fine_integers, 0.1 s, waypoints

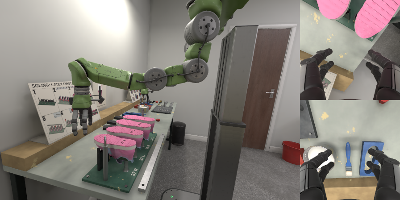R 505 -456 931, 0 0 -100, 2 100 0, 90, tips 19 -53 147, 18 53 147, -18 53 147, -18 -52 147. L 544 361 973, 0 0 -100, -46 89 0, 89, tips 18 52 147, 18 -52 147, -18 -52 146, -18 52 147. Base. Camera 126 853 1219, 23 -95 -18, -97 -25 5
50461,-45647,93072,-277,-31396,20,9009,1874,-5283,14687,1842,5327,14690,-1842,5285,14686,-1842,-5208,14687,54402,36109,97312,-7398,30529,-3,8876,1833,5247,14654,1842,-5229,14667,-1842,-5202,14636,-1842,5206,14651,0,0,0

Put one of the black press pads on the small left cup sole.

50511,-45756,92986,-279,-31389,-25,9066,1871,-5297,14685,1842,5299,14692,-1842,5256,14688,-1842,-5240,14684,54463,35998,97322,-7397,30534,25,8919,1834,5199,14649,1842,-5263,14664,-1842,-5236,14634,-1842,5240,14649,590,-2615,1
